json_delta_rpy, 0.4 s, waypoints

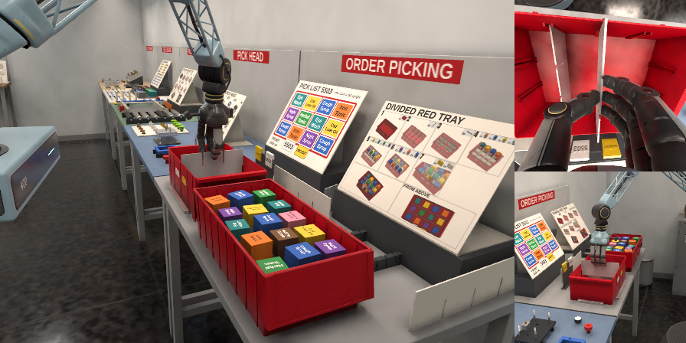R 590 513 162, -1 10 -99, -16 98 10, 0, tips 0 -11 175, 30 10 178, 0 10 178, -30 10 178. Base. Camera 380 -726 508, 27 91 -31, 96 -28 2

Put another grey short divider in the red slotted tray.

{"arm": {"position": {"x": -0.6, "y": 0.5, "z": -54.0}, "thumb": {"thumb_x": 0.0, "thumb_y": 22.1, "thumb_z": -11.1}, "index": {"index_x": 0.0, "index_y": -11.4, "index_z": -5.3}, "middle": {"middle_x": 0.0, "middle_y": -12.8, "middle_z": -5.2}, "ring": {"ring_x": 0.0, "ring_y": -12.0, "ring_z": -5.1}}}
